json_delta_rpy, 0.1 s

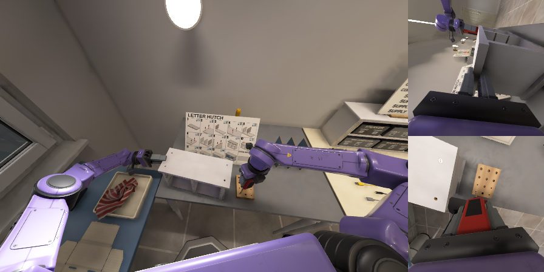R 340 -242 198, 2 0 -100, 11 -99 0, 46. L 531 119 164, -24 -97 0, 0 0 -100, 16. Base. Head -10 48. Camera 127 -14 759, 66 -12 -74, -17 -98 0

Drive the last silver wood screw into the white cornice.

{"right": {"grip": 0.38}, "left": {"grip": 0.00}}
